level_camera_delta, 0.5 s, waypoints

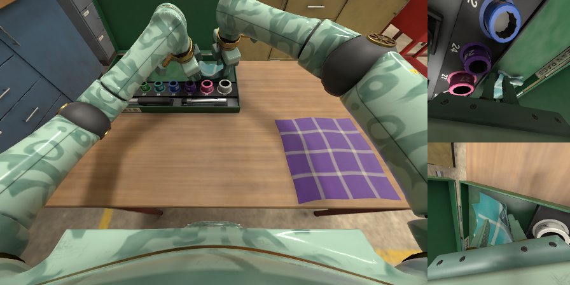R 33 336 526, -8 92 38, 40 38 -84, 40. L -66 337 488, 17 87 46, -40 -37 84, 16. Base. Head 0 60. Camera 384, 0 87 50, 100 0 0

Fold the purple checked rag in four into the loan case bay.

R512453466492511507503 L491452482492512507508 B500500500
